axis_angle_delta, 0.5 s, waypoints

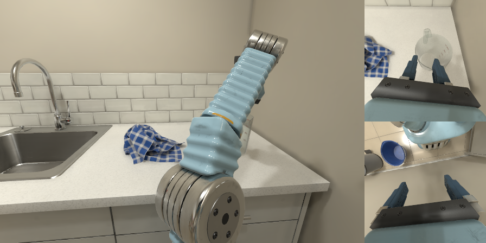R 313 -139 941, 0 0 -100, 0 100 0, 94. L 200 591 1089, 9 69 -71, 98 -20 -7, 40. Camera -20 93 1204, 9 95 -29, 100 -9 0

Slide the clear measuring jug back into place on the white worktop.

right position: 0.0 0.0 0.0
left position: -1.6 5.0 -2.0; rotation: -0.08 -0.01 1.00 3.9; gripper: 0.0
